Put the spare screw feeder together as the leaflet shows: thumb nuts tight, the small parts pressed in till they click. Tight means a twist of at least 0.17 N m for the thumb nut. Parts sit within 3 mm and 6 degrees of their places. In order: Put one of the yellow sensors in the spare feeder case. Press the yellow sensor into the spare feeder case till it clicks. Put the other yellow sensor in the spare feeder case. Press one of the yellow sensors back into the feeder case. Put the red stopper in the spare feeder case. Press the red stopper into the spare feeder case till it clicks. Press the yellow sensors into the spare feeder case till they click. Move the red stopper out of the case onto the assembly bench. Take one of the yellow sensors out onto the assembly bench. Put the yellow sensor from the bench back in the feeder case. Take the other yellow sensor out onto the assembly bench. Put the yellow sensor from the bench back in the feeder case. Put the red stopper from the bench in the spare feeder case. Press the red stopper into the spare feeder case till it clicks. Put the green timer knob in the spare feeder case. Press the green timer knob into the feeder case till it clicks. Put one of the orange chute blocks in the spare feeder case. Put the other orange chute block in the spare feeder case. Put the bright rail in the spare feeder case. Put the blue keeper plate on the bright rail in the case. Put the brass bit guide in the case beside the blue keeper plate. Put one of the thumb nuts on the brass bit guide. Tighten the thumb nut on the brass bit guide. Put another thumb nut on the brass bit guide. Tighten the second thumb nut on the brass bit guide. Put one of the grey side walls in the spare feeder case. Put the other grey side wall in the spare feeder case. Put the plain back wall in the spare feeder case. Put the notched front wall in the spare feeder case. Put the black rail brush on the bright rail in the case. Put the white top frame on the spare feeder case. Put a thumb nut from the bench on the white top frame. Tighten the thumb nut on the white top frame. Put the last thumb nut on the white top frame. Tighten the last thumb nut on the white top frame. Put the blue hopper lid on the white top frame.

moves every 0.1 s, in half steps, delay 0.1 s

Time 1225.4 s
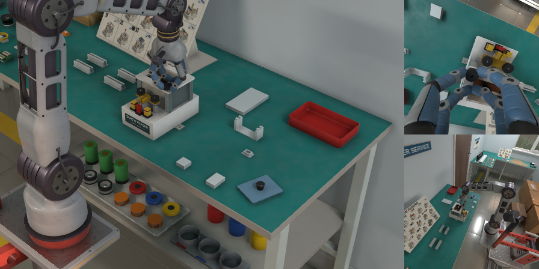C536 R484734633502600506409500541016t519485646i518517646m482505642r482495642e419645564

R504502498500542500500
R504502498500544500500
R504502498500544500500
R503502497500542500500
R503502497500542500500
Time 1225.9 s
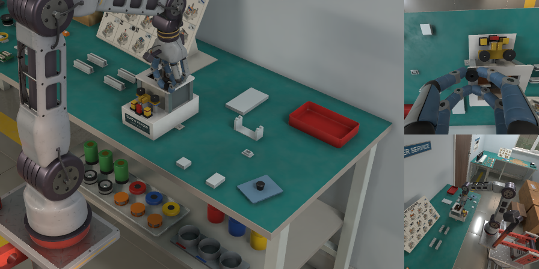C536 R485734633504600505429500571016t519485646i518517646m482505642r482495642e419645564

R503502497500542500500
R504502496500544500500
R502502494500544500500
R502502494501542499500
R501502496501542499500
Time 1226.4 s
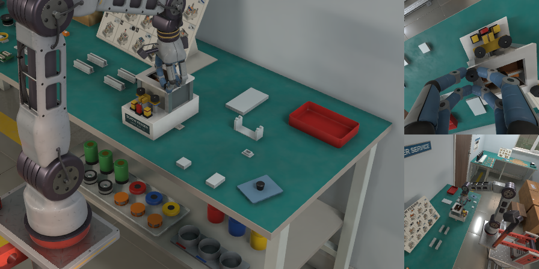C536 R485734632506600503459500591016t519485646i518517646m482505642r482495642e419645564

R501502496500542500500
R501502496500542500500
R501502496500542500500
R501502496500544500500
R501502496500544500500
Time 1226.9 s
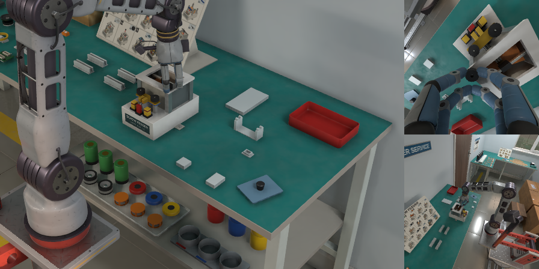C536 R486734631507600501495499600016t519485646i518517646m482505642r482495642e419645564

R501502496500542500500
R498502496500542500500
R498502496500542500500
R500502497500542500500
R501502496500542500500
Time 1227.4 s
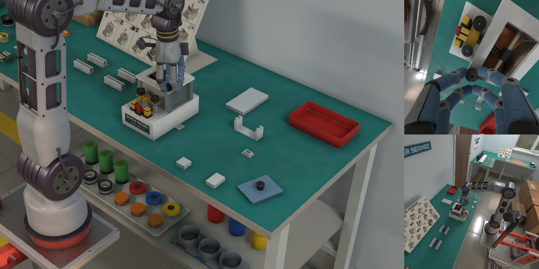C536 R485734630507600499531499595016t519485646i518517646m482505642r482495642e419645564

R500502494500542500500
R498500496500544500500
R498502496500544500500
R498502496499542499500
R498502496499542499500
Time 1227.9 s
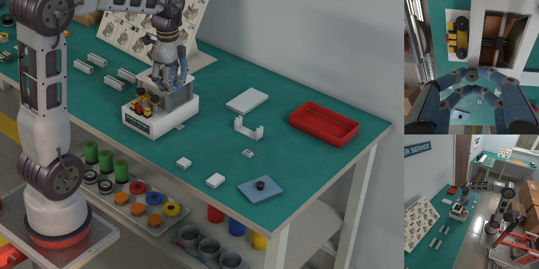C536 R485734629506600496563499578016t519485646i518517646m482505642r482495642e420645564

R497502497500542500500
R497502497500542500500
R497502497500542500500
R497502497500542500500
R497500497500542500500
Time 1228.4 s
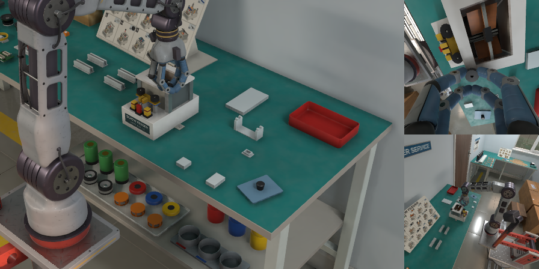C536 R484734628504600495586500550016t519485646i518517646m482505642r482495642e420645565

R497500497500542500500
R496500496500542500500
R496502496500542500500
R496502496500542500500
R497502497499542501500
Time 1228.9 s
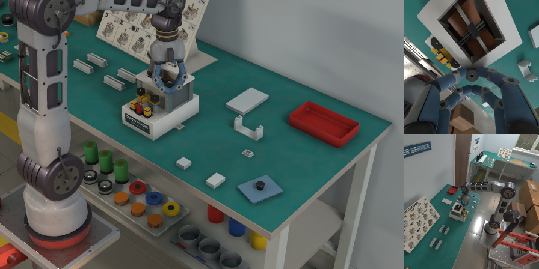C536 R483734628502600494599499516016t519485646i518517646m482505642r482495642e420645565

R496502499499542501500
R496502499500542500500
R496502499499542499500
R496502499499542499500
R496502499500542500500
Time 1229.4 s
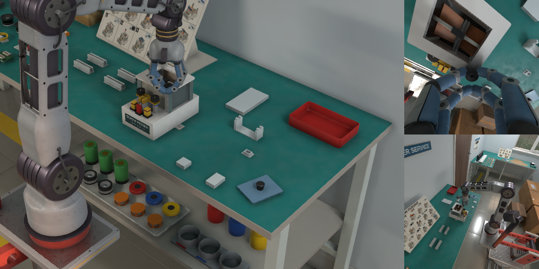C536 R482734628499600493598499480016t519485646i518517646m482505642r482495642e421645566

R496502499500544500500
R496502499499544501500
R496502502499542501500
R496502502500542500500i501468484
R496502499500542500500i501468484
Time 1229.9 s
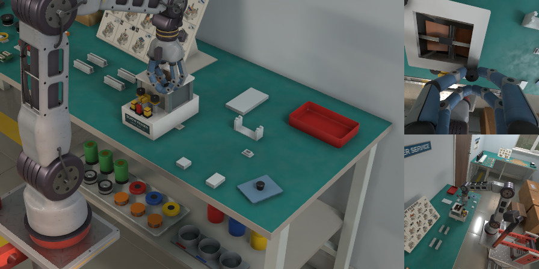C536 R481734628497600494584500446016t519485646i518517646m482505642r482495642e421645566

R496502499500542500500i501468484
R497502500499542501500t499521490i501468484
R496502502499542501500i501469484
R496502502500542500500i501469484
R496502502500542500500i501469484
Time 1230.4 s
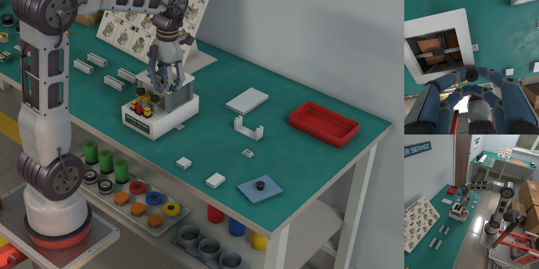C536 R480734629495600496559500420016t518485646i518516645m482505642r482495642e421645566

R496500502499542501500i501469484
R497500503499542501500i501469484
R497502503500542500500i501469484
R497502503500542500500
R497500503500542500500
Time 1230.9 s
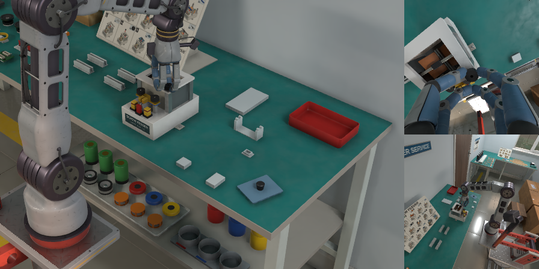C536 R480734630494600498527500404016t518485646i518516645m482505642r482495642e421645566

R497500503499542501500
R497500503500542500500
R499502501500542500500
R499502501500542500500
R499500504499538501500
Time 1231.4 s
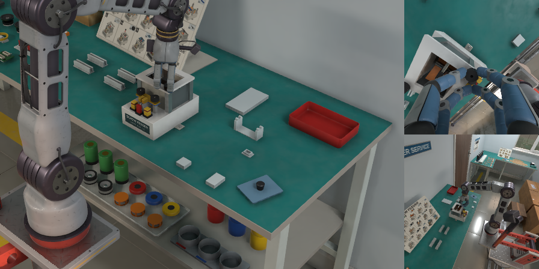C536 R480734631493600501491500400016t518484646i518516645m482505642r482495642e421645565

R497500503499530501500
R499502501500520500500
R497502500
hold
hold
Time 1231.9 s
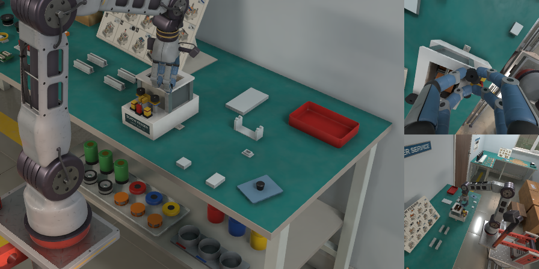C536 R480734632494600502475500403017t518483647i518517646m482506643r482495643e421645565

Rt500512496i500484494m500489495r500511495
Rt500501500i500499500m500499500r500501500
Rt500499500i500501500m500501500r500499500
hold
Rt500500499m500500499r500500499
Rt500500499i500501500m500501500r500499500
Rt500496499i500505500m500505500r500495500
Rt500492500i500509500m500513502r500487502
Rt500492500m500514503r500486503
Rt500497501i500504501m500511503r500488503
